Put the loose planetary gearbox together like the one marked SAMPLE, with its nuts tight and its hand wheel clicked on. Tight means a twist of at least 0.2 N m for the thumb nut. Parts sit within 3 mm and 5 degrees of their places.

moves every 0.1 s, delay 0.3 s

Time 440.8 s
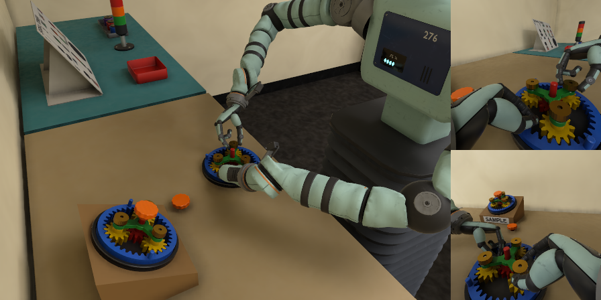C537 R505642451529570434408501460014t513520604i513557605m505536562e541584551 L506651427511573568599500484000t517467604i515457604m505463560e587609358

R502499501500520501500t504531487i506468484
R501500500500520501500i505467483m500500497e535541490 L502508500
R501500500500521500500i506467483
R501499501500515500500i505469484m500500497
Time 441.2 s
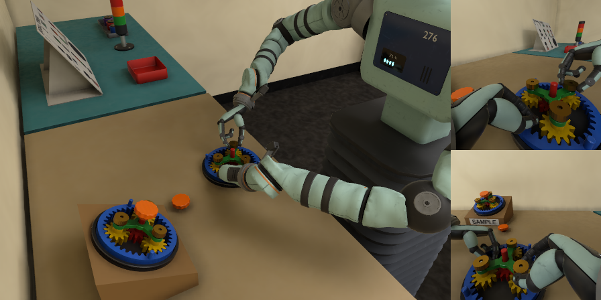C537 R506641451515570430402501480010t511524604i514555605m505536560e551597552 L506651427511573568599500484000t517467604i515457604m505463560e587609358

R500499501500507501500t506527488i504470485
R499499502t507525490i504473487m500500497 L502509500
Rt507522492i503475489
Rt506519493i503477491m500500498
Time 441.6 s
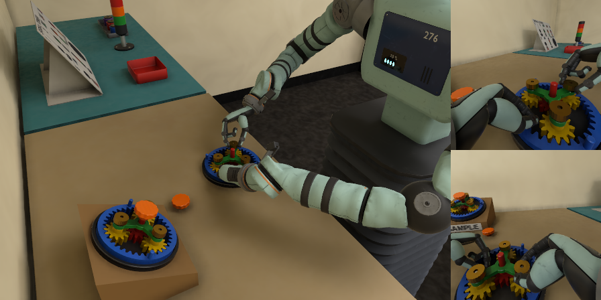C537 R506641450499570428400501503009t510524604i514555605m505537557e564611547 L506651427511573568599500484000t517467604i515457604m505463561e587609358

Rt502509498i501489497m500500501
R499498503t499500500i501500500
Rt499500500i501501500
R500498501t499500500i501502500
Rt500499499i501502500
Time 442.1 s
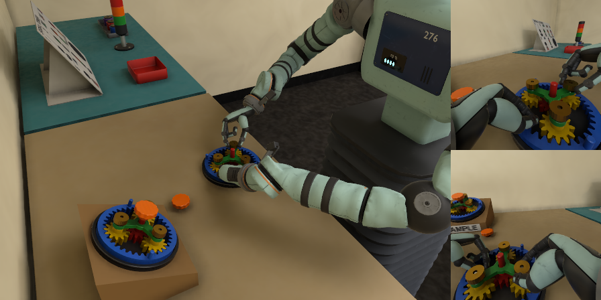C537 R506641451497570428400500504011t511522604i513555605m506536555e565612547 L506651427511573568599500484000t517467604i515457604m505463561e587609358

Rt500497499i501503500
Rt501491500i500508500m500500503
Rt501493501i499507500m500500505
Rt502495501m500500505
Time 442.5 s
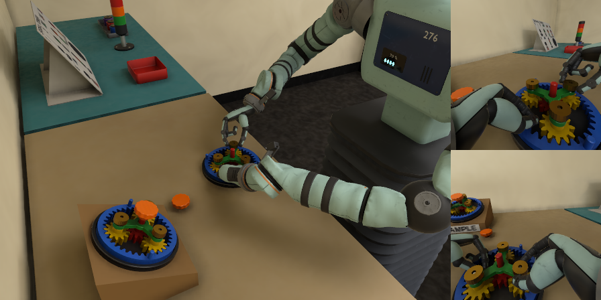C537 R506641451497570428400500504014t511521604i514558606m505537556e565612547 L506651427511573568599500484000t517467604i515457604m505463561e587609358

hold
R499499499500494500500t501500500m500500502
R498499498500482499500
R497500498500474499500
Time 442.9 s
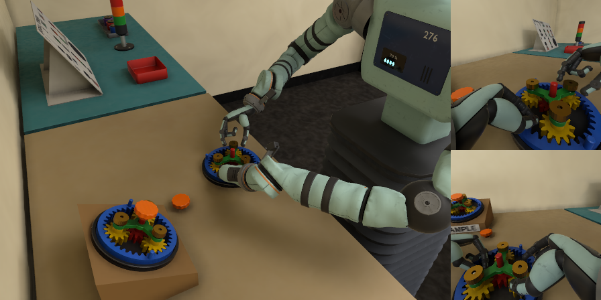C537 R506641451497570428400500504025t512513604i513565606m505536561e565612547 L506651427511573568599500484000t517467604i515457604m505463561e587609358

R497499498500471500500
R496498500500476500500t500505500i499495500
R495498502t500511500i499489500
R497499502t500504500i500496500
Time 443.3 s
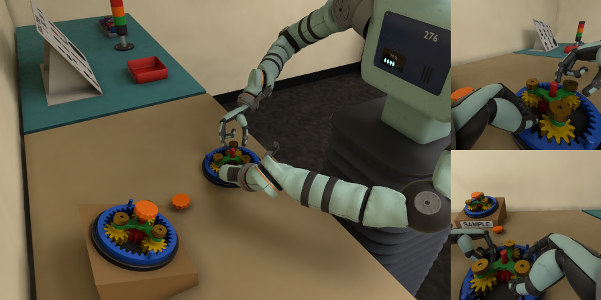C537 R506641450518570431403501476025t512513604i513565606m505536562e548594552 L506651427511573568599500484000t517467604i515457604m505463561e587609358

R500500500t501515497i502485496m500500498
R501500499500503500500t500502500i500495500m500500501
R502499499500510500500i500498500m500500501
R502499500500517500500t502512497i502486496m500500499
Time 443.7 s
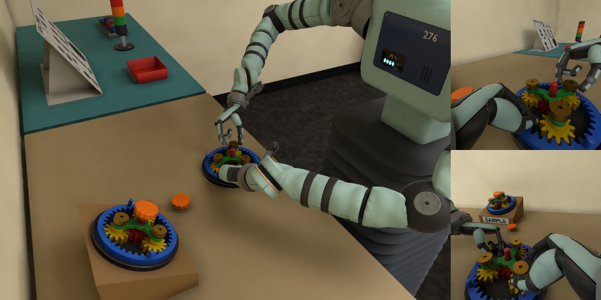C537 R505641451528570434408500461015t513520604i512558606m505536562e542586551 L506651427511573568599500484000t517467604i515458604m505463560e587609358

R502500500500520500500t503525490i504474488m500500497e537544496
R502499500500521500500t504531486i505468484
R501499499500521500500i504469484m500500497
R500498500500517500500t504530486i502468483m500500497
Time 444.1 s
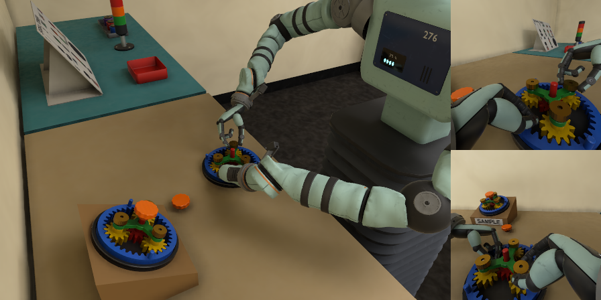C537 R506641451519570431403501474011t512522604i513556606m506536562e551596552 L506651427511573568599500484000t517467604i515458604m505463560e587609358

R500499501500509501500t506530487
R499499502t507529487i504469484m500500497
Rt507527488i504471486
Rt507525490i503474488m500500497
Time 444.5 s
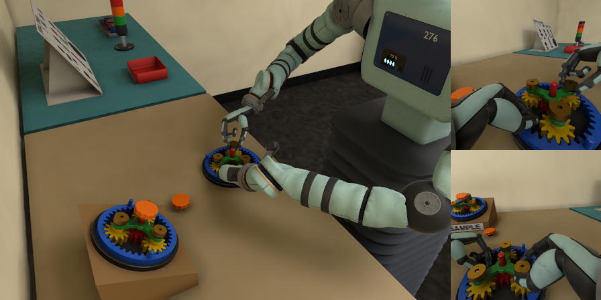C537 R506641450499570428400501503009t510525603i514555605m506536558e564612547 L506651427511573568599500484000t517467604i515457604m505463561e587609358

Rt504514496i501485495m500500499
Rt500502500i500498500m500500501
R499498502t499499500i500501500m500500502
Rt500499500i501501500
Rt500499499i501501499
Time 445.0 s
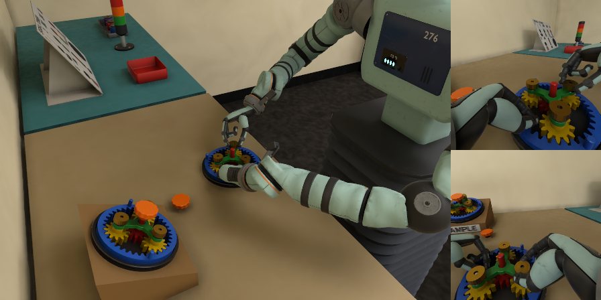C537 R506641450497570428400501505010t511524604i514555605m506536554e566614546 L506651427511573568599500484000t517467604i515457604m505463561e587609358

Rt500499499i501502499
Rt501492500i500508500m500500502
Rt502490500i499509500m500500504
Rt501493501i498505501m500500505
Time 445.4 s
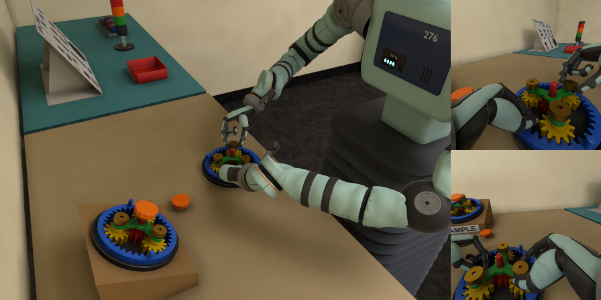C537 R506641451496570428400500505014t511521604i515557605m506536556e566613546 L506651427511573568599500484000t517467604i515457604m505463561e587609358

R499499500501497500500t501498501i498502500
R499499499501487499500m500500502
R498500499500478499500
R496499500500474499500m500500501
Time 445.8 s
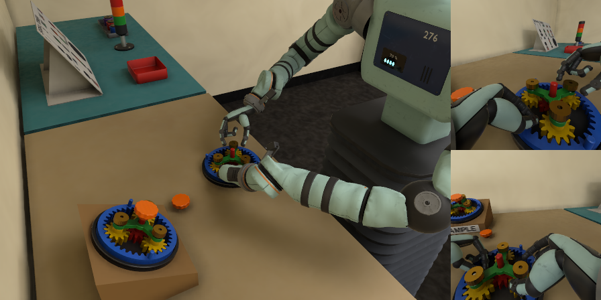C537 R506641451496570428400500505026t512513604i514565605m506536560e566613546 L506651427511573568599500484000t517467604i515457604m505463561e587609358

R496499501500476500500t500504500i500497500
R496499502500486500500t500510500i500491500
Ri500490500
Rt501510498i501491498m500500499
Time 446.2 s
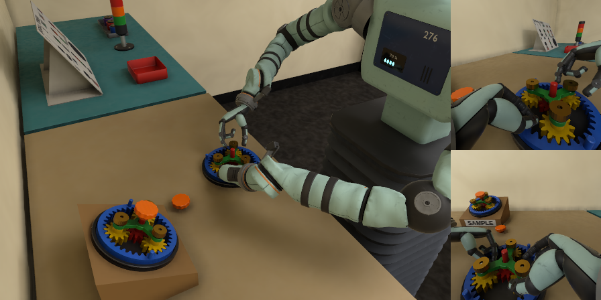C537 R506641450520570432404501473025t512513605i513565605m506536562e548593552 L506651427511573568599500484000t517467604i515457604m505463561e587609358

R501499499500505499500t500502500i500498500m499500500e507509501
R505500496500525499500t500504499i500495499e544555495
R505500499500541500500t502517495i503482495m500500498e571585479
R501498504500532501500t503528488i505470487e553558479 L503508500
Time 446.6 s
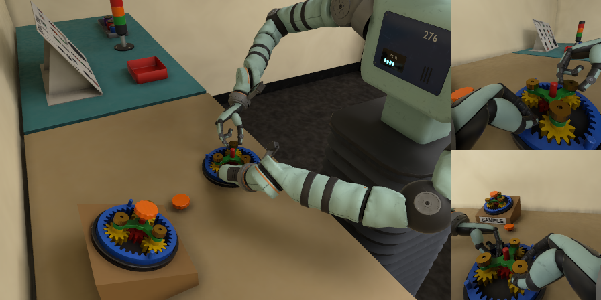C537 R505641451525570433406501465012t513522605i513557605m506536562e545589552 L506651427511573568599500484000t517467604i515457604m505463560e587609358

R499498503t504530486i505467484m500500497e521521490
R498498503501503501500t504530485i504467483m500500497e506504498
Re502500501 Lm501500501
Rt506530486i504469484m500500497 L502509500
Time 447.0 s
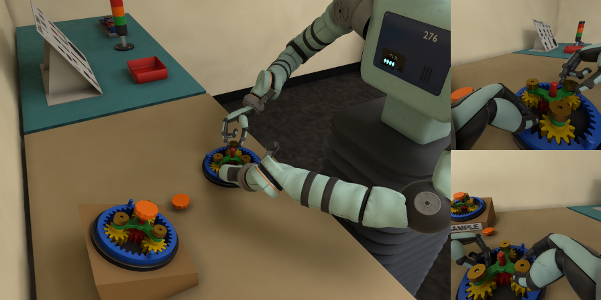C537 R506641450497570428400502506008t512525604i514556605m505536560e566614546 L506651427511573568599500484000t517467604i515457604m505463561e587609358

Rt504522492i502478491m500500499
Rt501506498i500493498m500500501
R499497504t500499500i500501500
Rt500499500
Rt500499500i501501500
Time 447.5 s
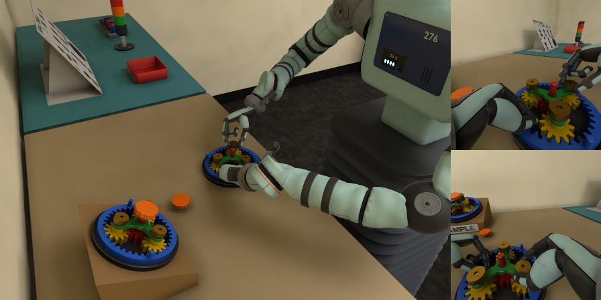C537 R506641450496570429400501507009t512525604i514555605m505536557e566614545 L506651427511573568599501484000t517467604i515457604m505463561e587609358

Rt500499500i501501500
Rt500494500i500505500m500500501
Rt501490500i499508499m500500503
Rt501492500i498506499m500500503
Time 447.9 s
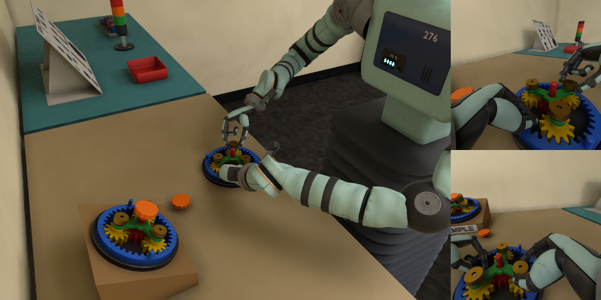C537 R506641451495570429400501508013t512522604i515558606m505536558e566614546 L506651427511573567599501484000t517467604i515457604m505463561e587609358

Rt501496500m500500503
Ri499501500
R498500499499491500500
R496501498499479500500
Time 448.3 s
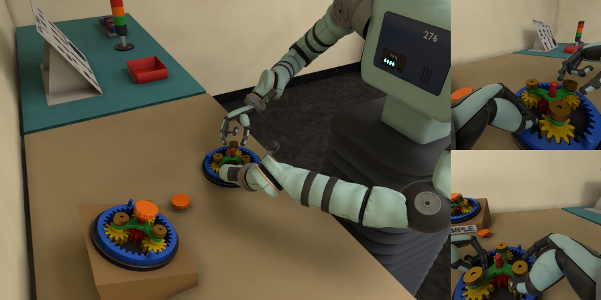C537 R506641451495570429400501508024t512514604i514565605m505536560e566614546 L506651427511573567599501484000t517467604i515457604m505463561e587609358

R495501499500473500500
R496500500500472500500t500501500i500499500
R495499501500481500500t500507500i500494500
R495499502500493500500t500512500i500488500
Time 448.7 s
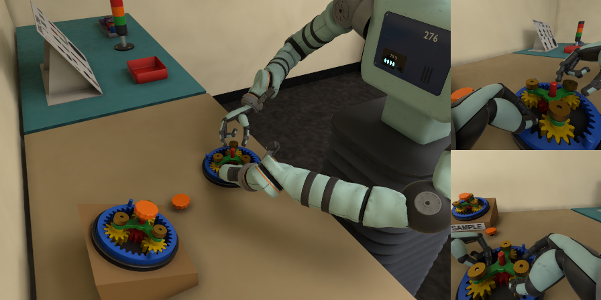C537 R506641450509570429401501487025t513513604i513566605m505536562e554601551 L506651427511573567599501484000t517467604i515457604m505463561e587609358

Rt500509500i500491500
Rt501509498i501491498m500500499
R503500497500514499500t502519494i503484494m500500498e525532499
R505500497500537499500t503529487i504473487m500500497
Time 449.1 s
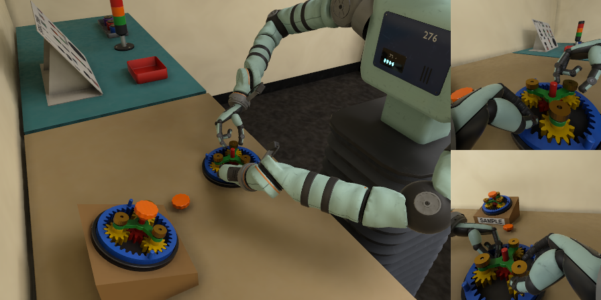C537 R505641451524570432406500466017t513519604i513560605m505536562e545590552 L506651427511573567599501484000t517467604i515457604m505463561e587609358

R502498502500538500500t504529488i504473487e564574478 L502508500
R499498503500521501500t506529487i504470485m500500497 L502508499500500499500
R498498501
Rt507530487i504471486m500500497 L501509500
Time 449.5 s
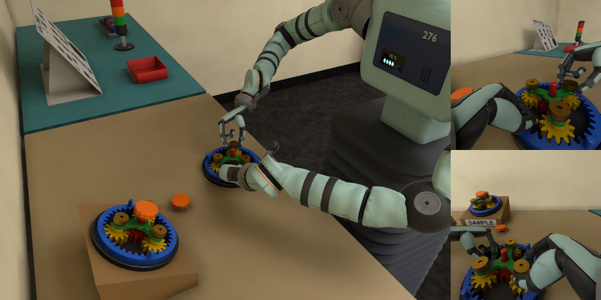C537 R506642451508569428401502490009t511524603i515555605m505536560e558605550 L506651427511573567599501484000t517467604i515457604m505463561e587609357

Rt507530488i505473488
Rt503515496i502487496m500500499
R499498500t500501500i500501500m500500502
Rt500499500m500500502
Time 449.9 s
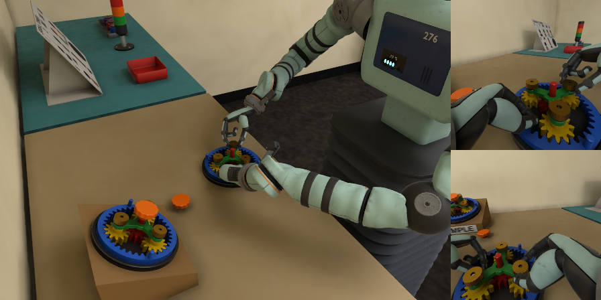C537 R506641451495569428400501508010t511523604i513554604m505536557e566614546 L506651427510573567599501484000t517467604i515457604m505463561e587609358

Rt500499500i500501500
Rt501499500i500502500
Rt501498500i500503500
Rt502492500i500508500m500500502
